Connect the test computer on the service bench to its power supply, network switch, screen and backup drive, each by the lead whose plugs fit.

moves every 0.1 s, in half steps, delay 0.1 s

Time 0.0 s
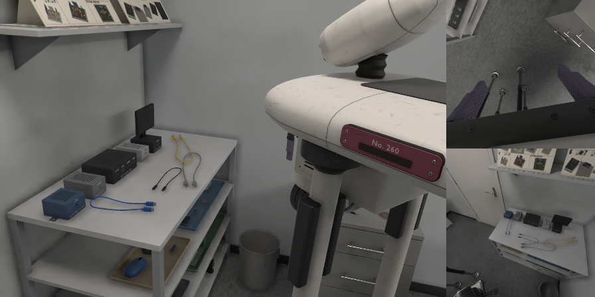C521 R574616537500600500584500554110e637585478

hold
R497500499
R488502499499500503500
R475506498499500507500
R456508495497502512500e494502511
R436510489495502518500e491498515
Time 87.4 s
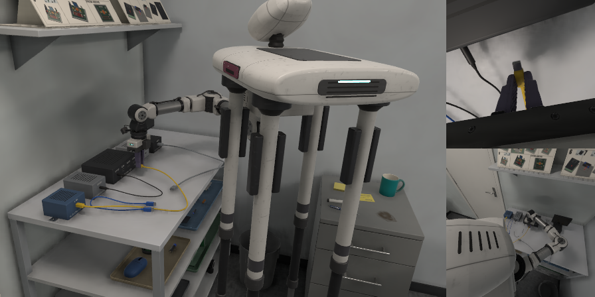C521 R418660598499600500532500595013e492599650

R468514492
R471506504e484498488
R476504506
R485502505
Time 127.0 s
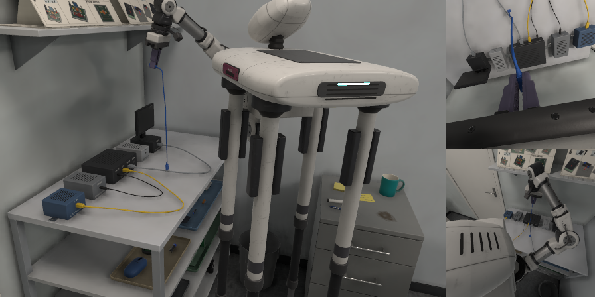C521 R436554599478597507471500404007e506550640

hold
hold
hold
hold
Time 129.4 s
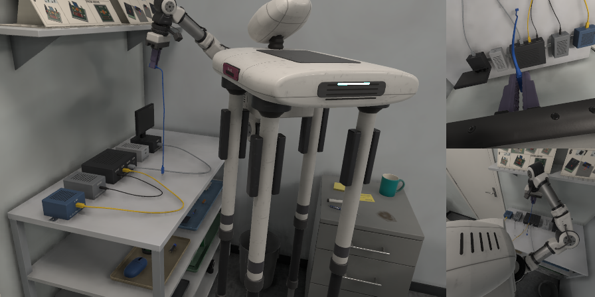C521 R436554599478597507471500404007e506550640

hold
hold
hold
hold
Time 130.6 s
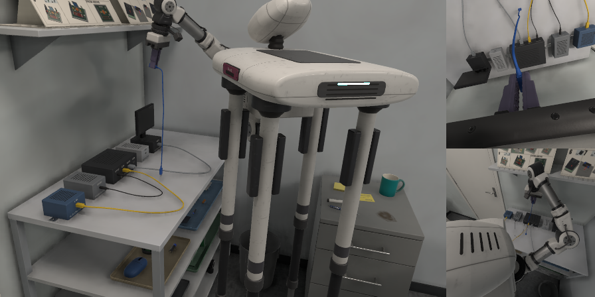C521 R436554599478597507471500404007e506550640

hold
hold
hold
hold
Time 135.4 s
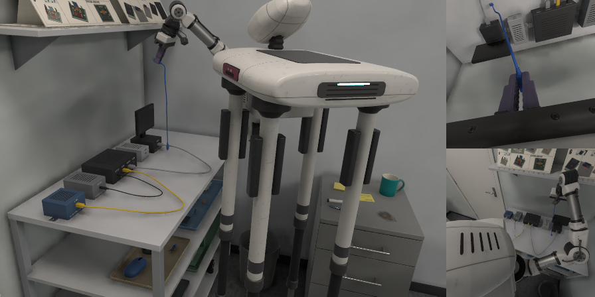C521 R433555641461591512472500404007e520562652

R498510501e508502503
R500508500
R500508500
R499510498
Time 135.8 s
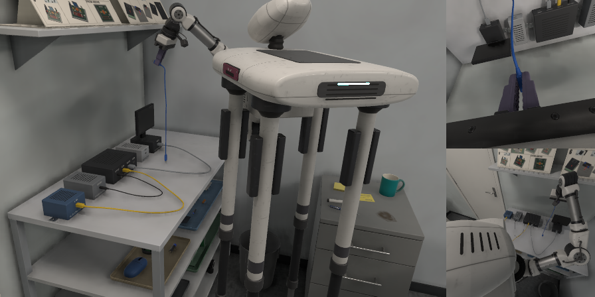C521 R433557641461591512472500404007e522562653

R499510498
R499510498
R500510500
R500512500
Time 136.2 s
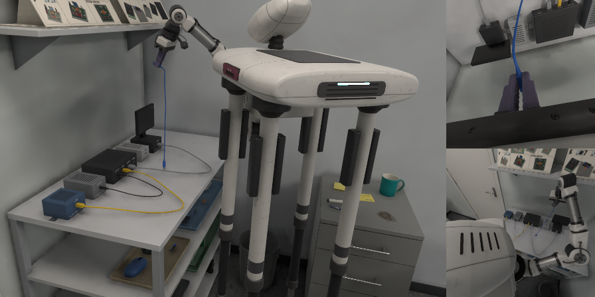C521 R433559641461591512472500404007e522564654

R500512500
R500510500
R502510499
R512512497499500498500
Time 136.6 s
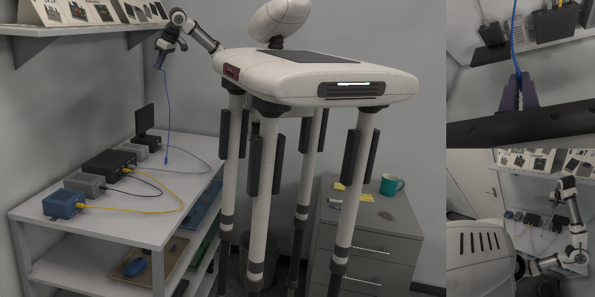C521 R433561641461591512472500404007e522565655

R524514494498500496500
R534520492497500493500e523506507
R539526489496500491500e536498506
R546530486498500490500e547492503
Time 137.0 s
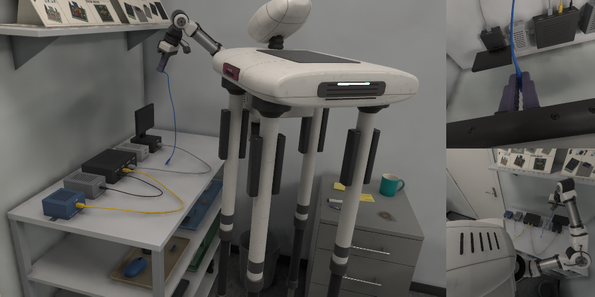C521 R437564640463592511472500404007e525567656

R549532483498500490500
R550538484495500489500e536510508
R546540486495500489500
R543542488497500488500e539504504
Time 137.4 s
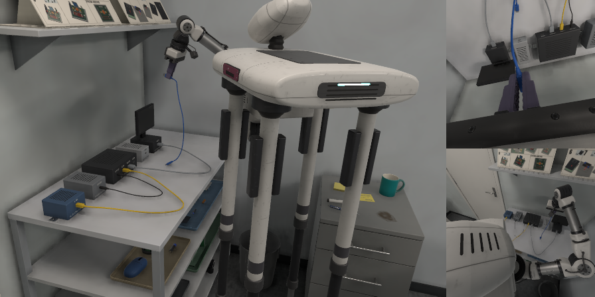C521 R446571637469595509472500404007e534567657

R542542486497500488500e545494498
R539542485497500488500
R538544483496500491500e530512504
R534548483496500491500
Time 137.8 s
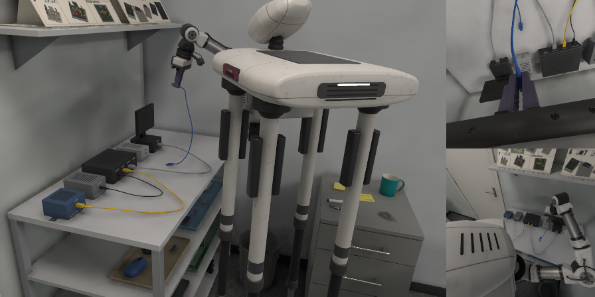C521 R455580634477597507472500404007e542568658

R534550483496500491500
R528544483498500490500e526502499
R523538488499500492500e534482492
R516530491498500495500
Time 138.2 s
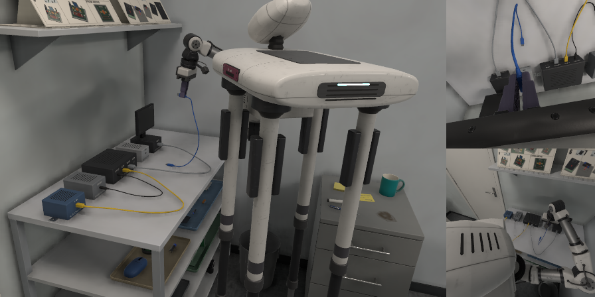C521 R462590631483598505471500404007e547571659

R510522493498500496500
R505512496
Re504496498
hold
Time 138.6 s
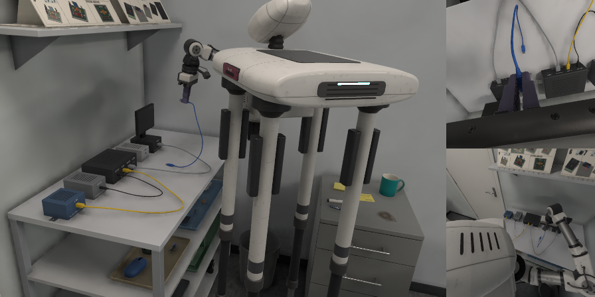C521 R464595629486599504471500404007e550570658

R500500500
hold
R500502500
R498512496499500498500
R497526493
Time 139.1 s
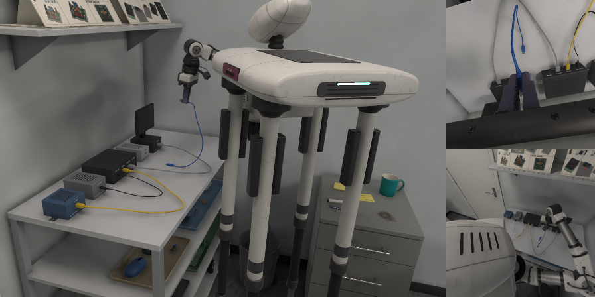C521 R464595629486599504471500404007e550570658

R497540488498500496500
R497548484498500495500e494512505
R496554482
R494556481500500496500
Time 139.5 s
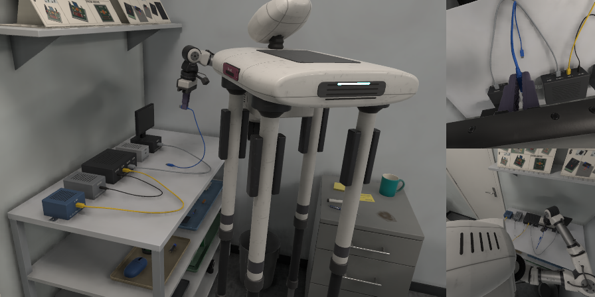C521 R464602627489599503471500404007e549572659

R494558481498500495500e484516507
R492560482498500495500
R493560484498500496500
R493558484498498496500e483518505
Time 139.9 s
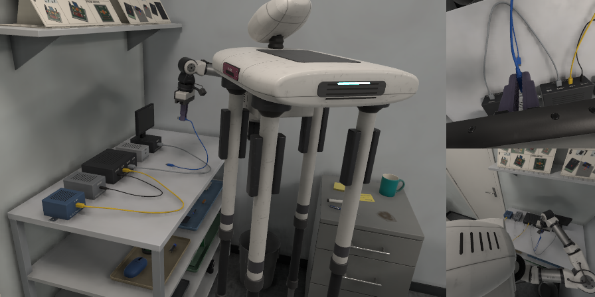C521 R462614623493600502471500404007e546576661

R490556487498500496500
R486556489500500496500
R480556489500500496500
R475556489498500496500e466518502
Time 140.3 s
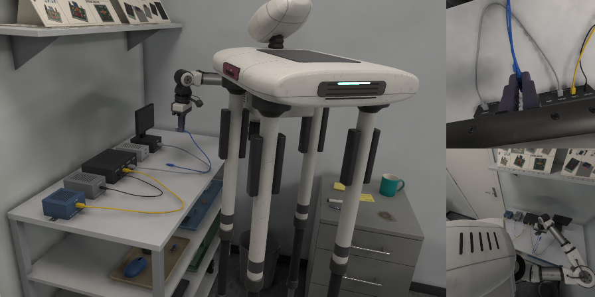C521 R460626620496600501472500404007e541580662

R470554491498500496500
R469554494498500496500
R465554496
R468556497499500498500e463522501
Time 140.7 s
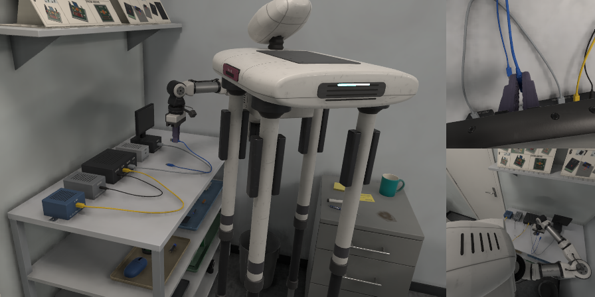C521 R454638618499600500472500404007e534584662

R469554499
R468554501
R468552501
R466548502
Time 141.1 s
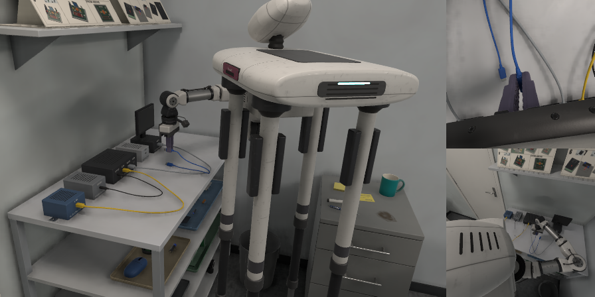C521 R448649618500600500472500404007e526589663

R462546504e467520495
R460546504
R464540507
R468532508
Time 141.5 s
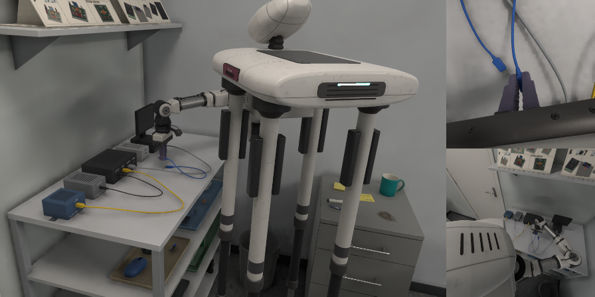C521 R440660618500600500472500404007e519594662

R476524506
R482518504
R490514502
R495510502
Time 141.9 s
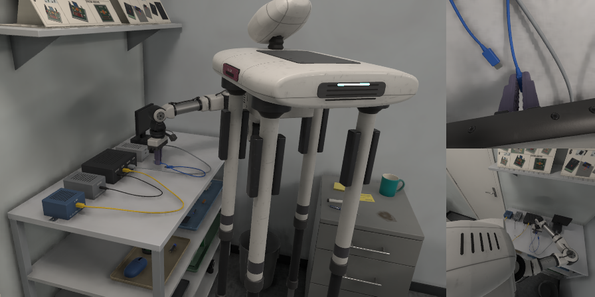C521 R435665620500600500472500404007e515598661

R498512501
R498516501
R498520501e497504499
R498518501
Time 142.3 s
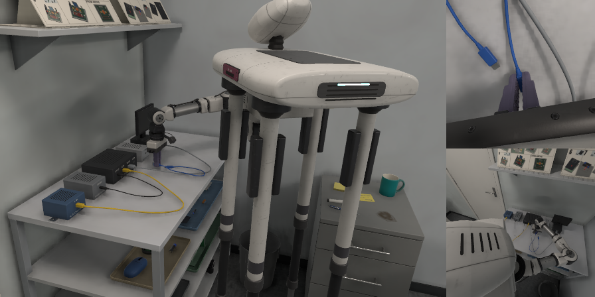C521 R434668620500600500472500404007e514600661

R498514501
R498508501
hold
hold
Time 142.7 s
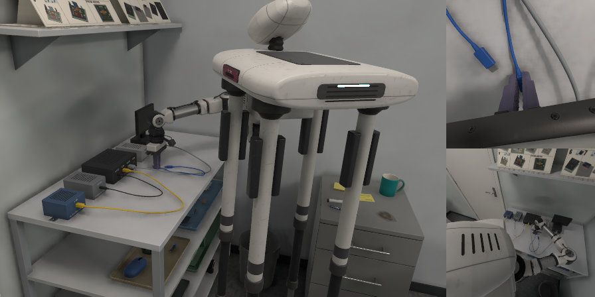C521 R434671620500600500472500404007e514601661

hold
R500502500
R500504500500500500515
hold
hold
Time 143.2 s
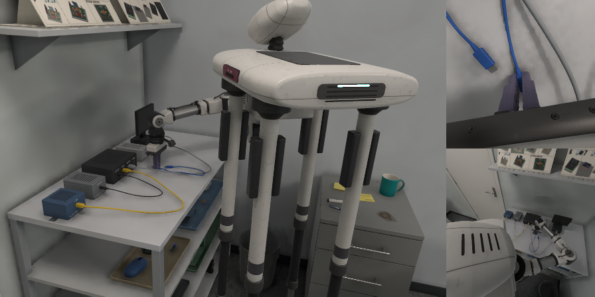C521 R434672620500600500472500404007e514601661

hold
hold
hold
hold
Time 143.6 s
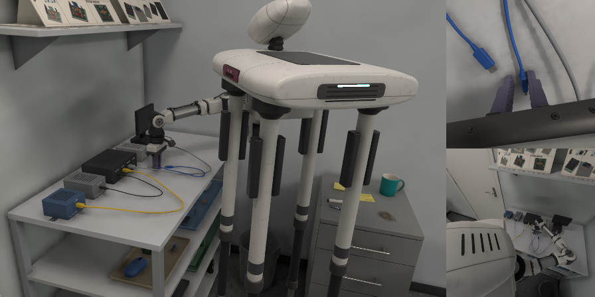C521 R434672620500600500472500404022e514601661

R501496502
R501494502
R501492502
R502492504
R501492506
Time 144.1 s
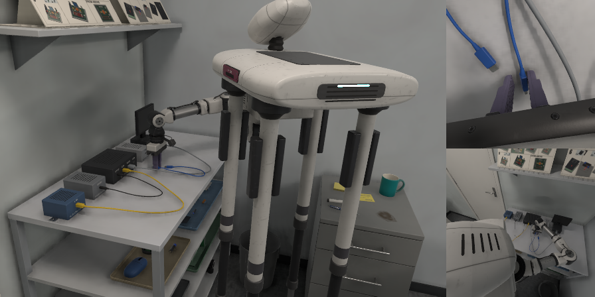C521 R434671620500600500472500404022e514601661

R501494508
R502496510
R503498512
R503500512
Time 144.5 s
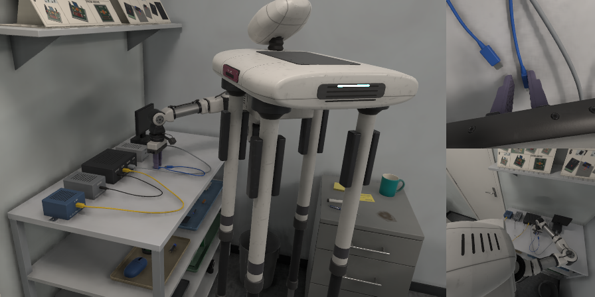C521 R434669622500600500472500404022e515600661

R503500512
R502500510
R501500508
R501500506
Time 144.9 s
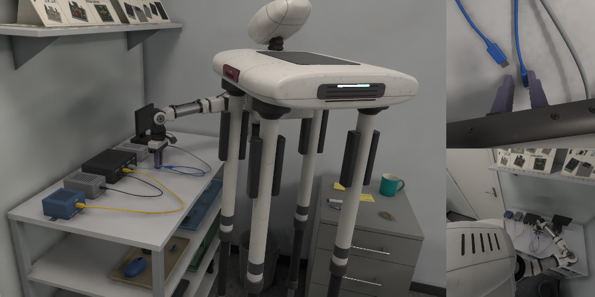C521 R435669624500600500472500404022e517600661

R502500505
hold
hold
hold
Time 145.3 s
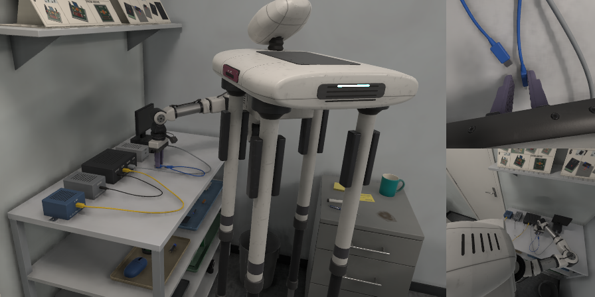C521 R435669625500600500472500404022e517600662

hold
R499500498500500500494
R500500496500500500489
R501500493
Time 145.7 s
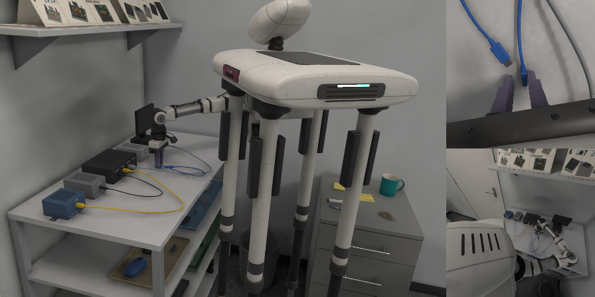C521 R435669625500600500472500404022e517600662

R501500493500500500491
R499500494
R499500494
hold
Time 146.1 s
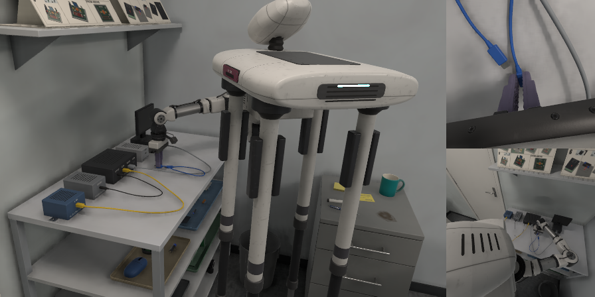C521 R435669624500600500472500404009e517600661

hold
R500502500500500500491
hold
hold
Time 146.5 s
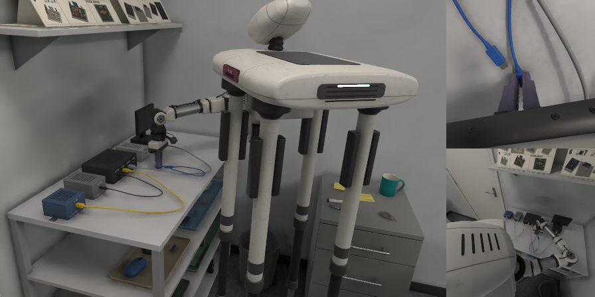C521 R435669623500600500472500404008e517600661

hold
R500500500495500504500
R499498498492500506500
R498498496486500508500
R498498495483500512500e532518508
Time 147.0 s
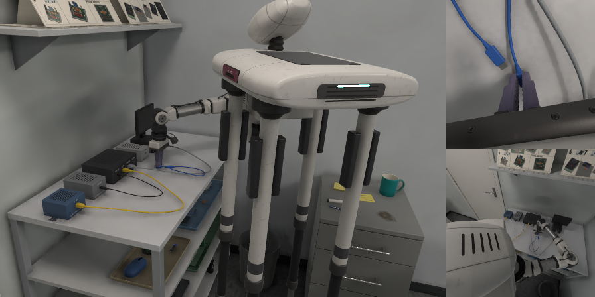C521 R435669623497600496472495404007e519602662

R498498496481502515500
R498496496478502514500
R498498495478500514500
R496500495478502514500
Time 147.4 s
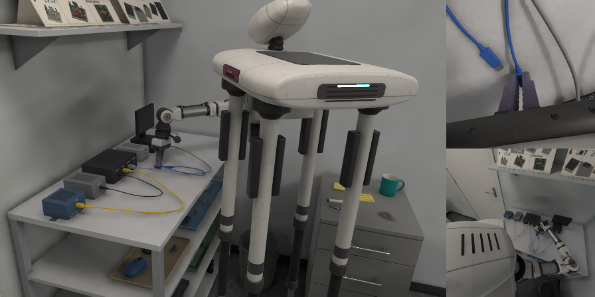C521 R435668622487598482472479406007e526607663

R498500496477502512500
R498500496475502513500
R498502496475502513500
R498502496477502512500
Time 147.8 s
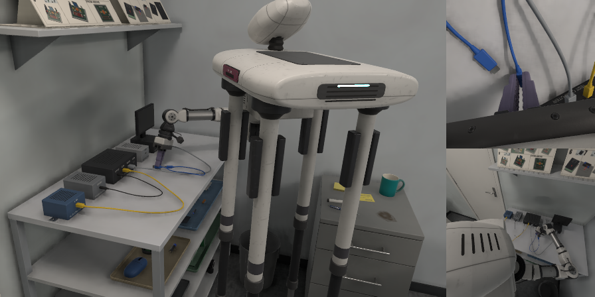C521 R434669621477591466474461412007e534616664

R498502496477502512500e530540493
R498500496476502511500
R498500496476502511500
R498500496476502511500
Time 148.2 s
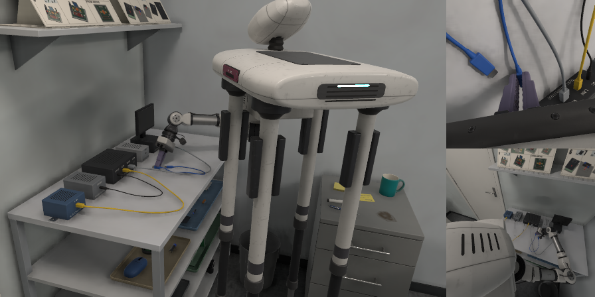C521 R434669621470583452477445420007e540624662

R498500496474502511500
R499500498475502509500
R501502497477502508500
R501502497482502508500
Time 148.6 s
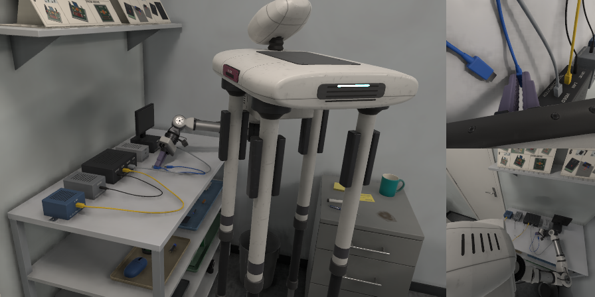C521 R433669620464571439480431431007e544634659

R499502498485502507500e511522491
R500500500490502502500
hold
R499500498498500501500
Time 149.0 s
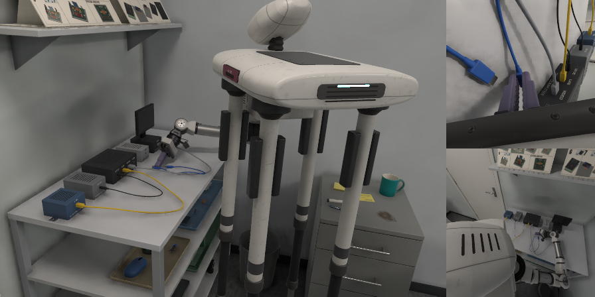C521 R434669620460563434481424438007e547639657

hold
R500500500
R500500500500500500515
R500500500500500500505
R500500500
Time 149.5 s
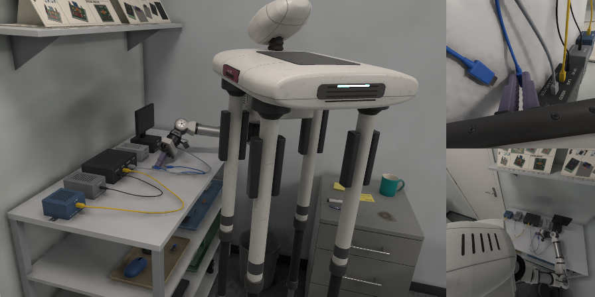C521 R434669620460563433482423438007e547640657

hold
hold
hold
hold
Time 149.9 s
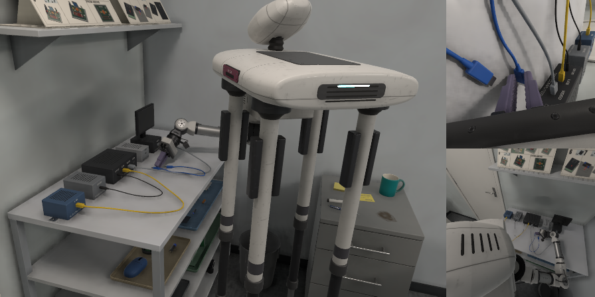C521 R434669619460563433482423439012e547640657

R501500502
R502500505
R502498510
R501498513
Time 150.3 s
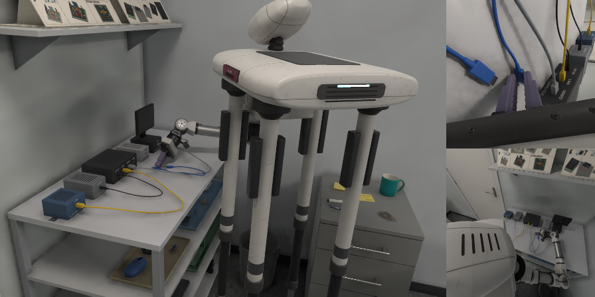C521 R434669620460563433482423439012e547640657

R501498513
R502498510
R502496510
R501494508
